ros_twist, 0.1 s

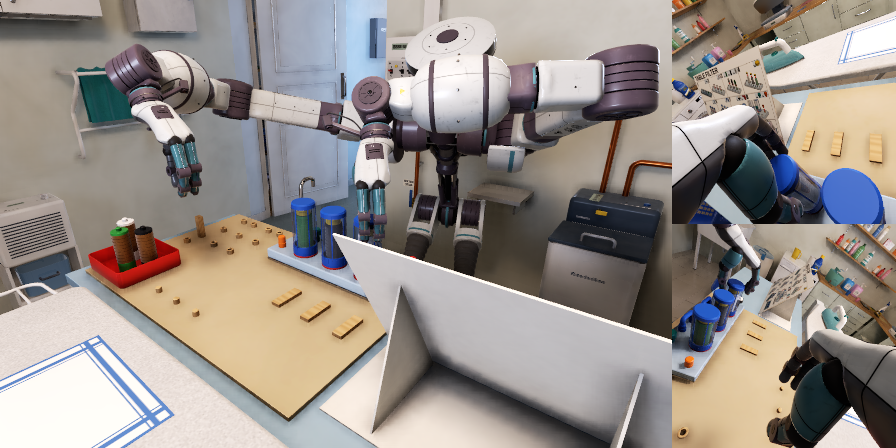R 791 -435 231, 0 0 -100, 47 88 0, 55, tips 21 21 153, 30 96 155, 6 95 155. L 714 -50 158, 0 -2 -100, -91 -41 1, 63, tips 22 -16 153, 30 -100 155, 6 -100 154. Base. Camera 1444 192 479, -85 -36 -38, -38 92 -2

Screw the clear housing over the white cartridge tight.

right_twist: {linear: {x: 0.000, y: 0.000, z: 0.000}, angular: {x: 0.00, y: 0.00, z: 0.00}}
right_gripper: {position: 0.055}
right_thumb: {thumb_x: 0.000, thumb_y: 0.000, thumb_z: 0.000}
right_index: {index_x: 0.000, index_y: 0.000, index_z: 0.000}
right_middle: {middle_x: 0.000, middle_y: 0.000, middle_z: 0.000}
left_twist: {linear: {x: 0.000, y: -0.004, z: -0.002}, angular: {x: 0.01, y: -0.02, z: 1.72}}
left_gripper: {position: 0.063}
left_thumb: {thumb_x: 0.000, thumb_y: 0.000, thumb_z: 0.000}
left_index: {index_x: 0.000, index_y: 0.000, index_z: 0.000}
left_middle: {middle_x: 0.000, middle_y: 0.000, middle_z: 0.000}
cmd_vel: {linear: {x: 0.000, y: 0.000}, angular: {z: 0.00}}
